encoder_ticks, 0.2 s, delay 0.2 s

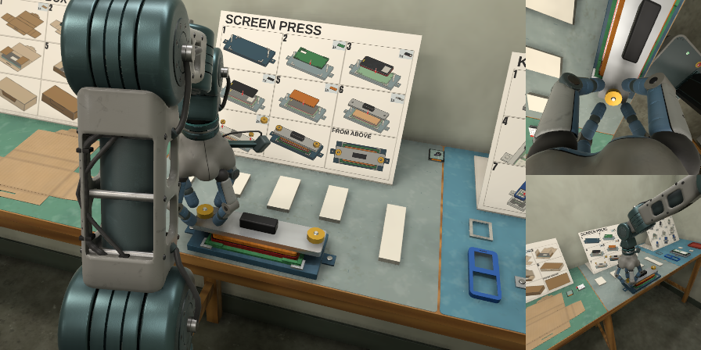R joints -3 -25 15 111 0 54 -142, 541 178 59, 0 0 -100, -99 17 0, 46, tips 0 -33 157, 32 0 157, 0 32 157, -32 0 157. Torso joints 505. Camera 21 -275 647, 67 43 -60, 55 -83 2
2012,1762,2224,3306,2049,2661,429,46,0,-33,157,32,0,157,0,32,157,-32,0,157,505

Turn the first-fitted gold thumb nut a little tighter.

2012,1762,2224,3306,2049,2661,429,10,0,-17,156,17,0,155,0,18,155,-18,0,155,505
